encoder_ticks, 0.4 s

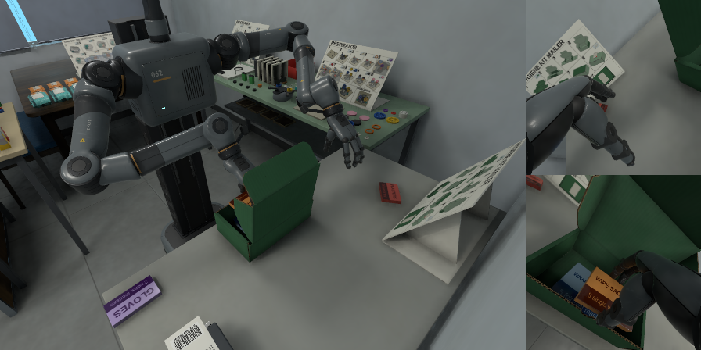R joints 47 42 -63 121 24 -88 77, 521 -18 908, 0 0 -100, 100 6 0, 65, tips 17 4 124, 27 85 125, 6 86 125, -16 85 121. L joints 49 90 -67 120 51 -41 56, 584 301 931, 4 -1 -100, -99 12 -4, 96, tips 16 13 122, 29 -102 125, 6 -107 125, -18 -107 121. Torso joints 639. Base. Camera 1012 -361 1458, -62 48 -62, 64 77 -4
2582,2521,1326,3429,2325,1051,2924,65,17,4,124,27,85,125,6,86,125,-16,85,121,2610,3078,1290,3415,2633,1577,2683,96,16,13,122,29,-102,125,6,-107,125,-18,-107,121,639,0,0,2048

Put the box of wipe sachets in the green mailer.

2593,2443,1267,3273,2278,1128,2949,50,17,18,124,26,77,125,6,81,124,-16,84,121,2609,3078,1290,3416,2632,1578,2684,96,16,13,122,29,-106,123,6,-107,125,-18,-107,121,639,0,0,2048
